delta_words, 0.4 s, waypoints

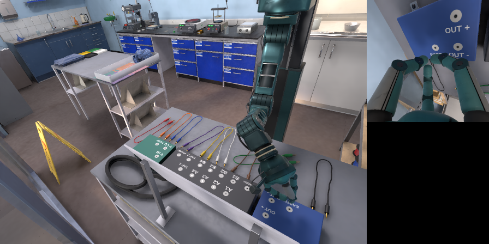R 255 560 311, 41 88 -26, -4 30 95, 9, tips 0 -8 153, 13 7 152, -13 8 153. Base. Camera 1503, -7 60 79, 99 12 0

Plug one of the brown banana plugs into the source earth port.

R right 1 down 13 near 2 tipaway 0 close 1t500500500i500500500m499500499 B500500500
